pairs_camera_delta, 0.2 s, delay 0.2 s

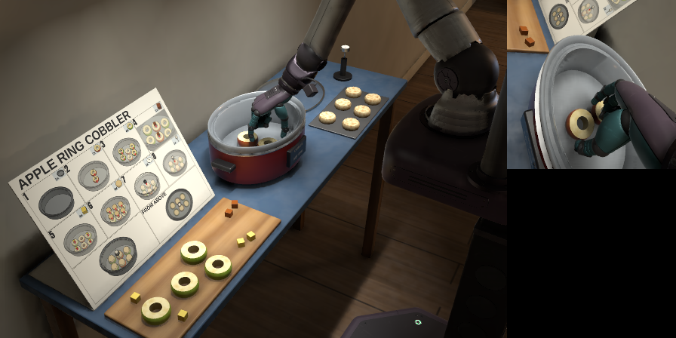R 37 -88 1483, 1 81 59, -98 11 -13, 46, tips 14 5 125, 15 88 126, 6 44 74, -10 41 66, -21 39 59. Base. Camera 890, -2 -81 -59

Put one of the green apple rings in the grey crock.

position x=-14 y=-57 z=-75 rotation rx=+0.0 ry=-0.7 rz=-0.5 grip=+1 thumb thumb_x=+0 thumb_y=-1 thumb_z=+0 index index_x=+0 index_y=+0 index_z=+0 middle middle_x=+0 middle_y=+0 middle_z=+0 ring ring_x=+0 ring_y=+0 ring_z=+0 little little_x=+0 little_y=+0 little_z=-1
